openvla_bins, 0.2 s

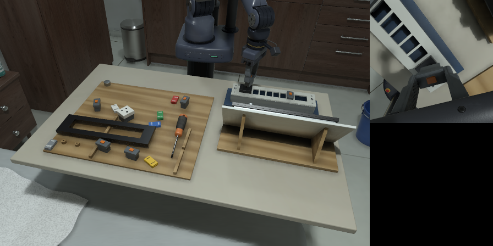R 248 -177 1130, -2 77 64, -59 51 -63, 43. Base. Camera 715, 0 -76 -64

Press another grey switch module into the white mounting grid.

169 133 123 128 105 109 76 128 128 128
